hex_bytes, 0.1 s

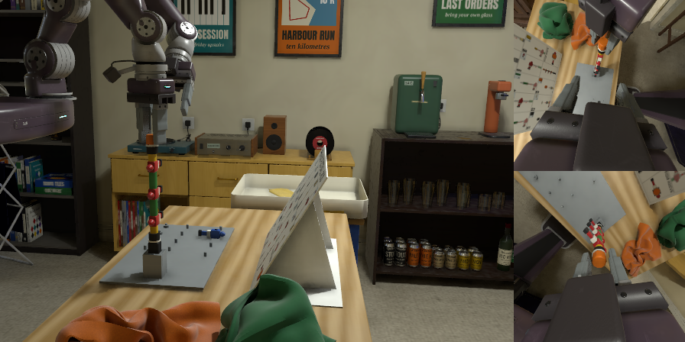R -218 148 1077, 0 100 1, 81 0 -59, 34. L -206 96 1199, -7 77 -64, -99 0 11, 70. Base. Camera 466, 0 20 98, 100 -2 0

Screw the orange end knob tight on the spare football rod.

8008008007FD7FE584A2980080080080080080041B800800800
